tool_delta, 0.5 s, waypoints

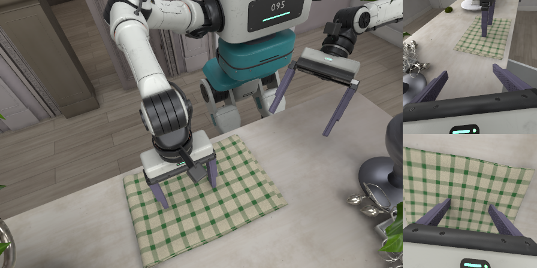R -82 521 272, 1 100 0, -92 0 -39, 109. L 196 466 426, -50 61 -61, -77 0 63, 128. Camera 1437, -8 76 65, 100 10 0

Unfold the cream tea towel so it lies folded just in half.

R497424473500499501447 L500500500500500500500
